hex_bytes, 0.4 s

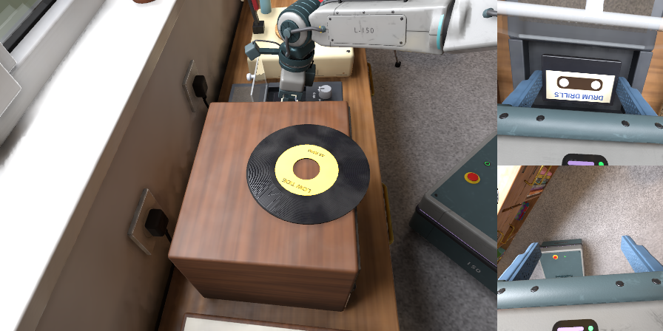R 541 234 1255, 0 100 0, 79 0 61, 110. L 14 543 567, -18 98 2, 13 0 99, 99. Camera 598, -11 80 59, 99 14 0

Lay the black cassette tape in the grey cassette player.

8008008008008008000008007F780A800800800000
